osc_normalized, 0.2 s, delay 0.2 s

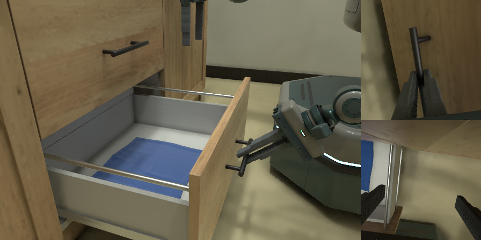R 583 12 410, 0 0 -100, 0 -100 0, 128. L 336 349 188, 77 0 -64, 64 0 77, 12. Camera 279 958 558, 32 -85 -42, -94 -35 0

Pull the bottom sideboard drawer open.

[0.000, 0.000, 0.000, 0.000, 0.000, 0.000, -1.00, -0.004, 0.001, 0.000, 0.000, 0.000, 0.000, 1.00]
